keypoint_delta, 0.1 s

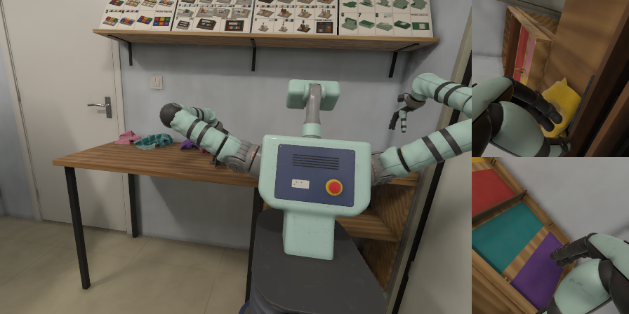R 695 110 984, 0 100 0, 14 0 99, 81, tips 13 -10 103, 18 89 104, 3 89 105. L -27 284 1211, 6 87 50, -99 0 12, 17, tips 12 -25 104, 18 -53 105, 4 -54 105. Base. Camera 1158, 2 27 96, 100 -6 0

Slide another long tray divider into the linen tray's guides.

R500500500500500500500500500 L500506499496499501504499500t500500500
